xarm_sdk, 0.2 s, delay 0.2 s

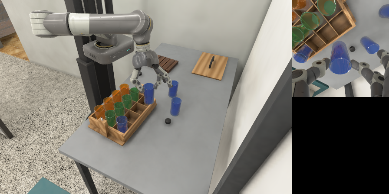R 536 -148 208, 22 -5 -98, 50 86 7, 43, tips 0 -34 175, 30 95 176, 0 32 177, -30 95 176. Base. Camera 968 -676 741, -49 57 -66, 76 65 0
arm.set_servo_cartesian([535.6, -148.3, 208.3, 175.9, 12.1, 149.1])
arm.set_gripper_position(240)
arm.move_thumb(0.0, -34.4, 175.0)
arm.move_index(30.3, 94.7, 176.1)
arm.move_middle(0.0, 32.0, 177.4)
arm.move_ring(-30.3, 94.5, 176.0)
base.move(0.0, 0.0, 0.0)

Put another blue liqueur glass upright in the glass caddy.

arm.set_servo_cartesian([503.1, -230.0, 181.5, 176.1, 11.9, 143.7])
arm.set_gripper_position(157)
arm.move_thumb(0.0, -12.4, 168.0)
arm.move_index(30.3, 95.0, 176.0)
arm.move_middle(0.0, -2.5, 164.7)
arm.move_ring(-30.3, 94.2, 175.9)
base.move(-0.1, -0.1, 0.0)
